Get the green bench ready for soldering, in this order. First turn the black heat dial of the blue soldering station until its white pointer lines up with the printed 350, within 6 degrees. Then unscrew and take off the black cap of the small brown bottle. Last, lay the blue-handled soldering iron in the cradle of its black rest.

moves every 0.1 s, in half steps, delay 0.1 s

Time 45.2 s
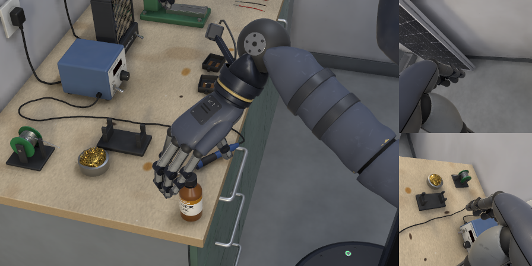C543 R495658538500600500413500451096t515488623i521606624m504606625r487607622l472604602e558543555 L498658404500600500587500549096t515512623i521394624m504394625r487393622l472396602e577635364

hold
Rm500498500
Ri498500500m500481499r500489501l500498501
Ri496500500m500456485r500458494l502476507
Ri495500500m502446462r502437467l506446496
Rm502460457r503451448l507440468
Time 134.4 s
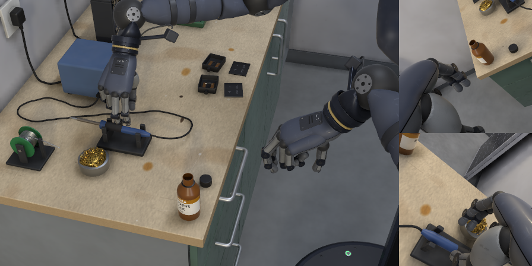C543 R460709500499600500474500403041t515519624i524575626m506575625r490540566l479539560e536665553 L544686432500600500599500490062t515492625i523415626m506415626r490460566l479461560e598653356

R558420484e519488531
R548434487
R534456491
R520476495
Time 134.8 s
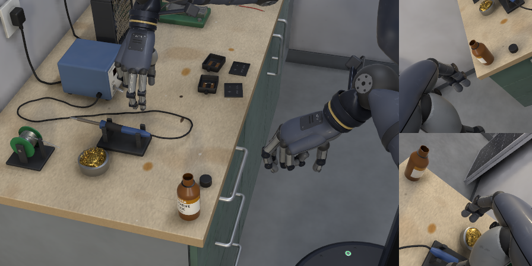C543 R471692497499600500474500403072t515503624i524590626m506591625r490540566l479539560e540663560 L544686432500600500599500490062t515492625i523415626m506415626r490460566l479461560e598653356

hold
hold
hold
hold
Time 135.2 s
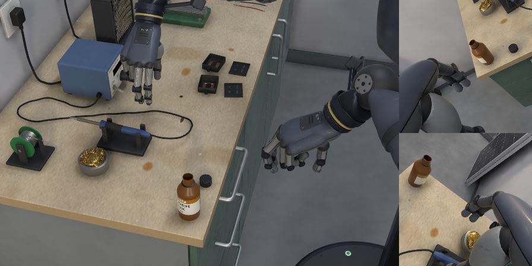C543 R474689496500600500474500403073t515503624i524590626m506591625r490540566l479539560e541662561 L544686432500600500599500490062t515492625i523415626m506415626r490460566l479461560e598653356

hold
hold
hold
hold
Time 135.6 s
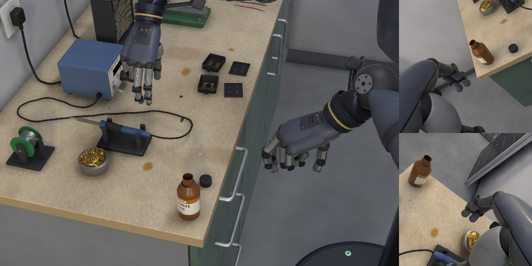C543 R474689496500600500474500403073t515503624i524590626m506591625r490540566l479539560e541662561 L544686432500600500599500490062t515492625i523415626m506415626r490460566l479461560e598653356

hold
hold
hold
hold
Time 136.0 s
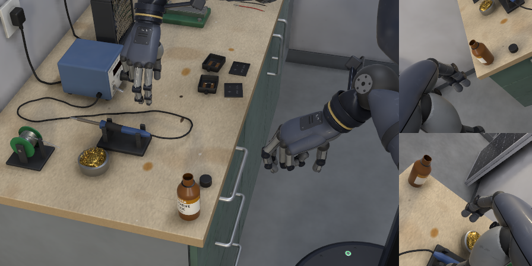C543 R474689496500600500474500403073t515503624i524590626m506591625r490540566l479539560e541662561 L544686432500600500599500490062t515492625i523415626m506415626r490460566l479461560e598653356

done
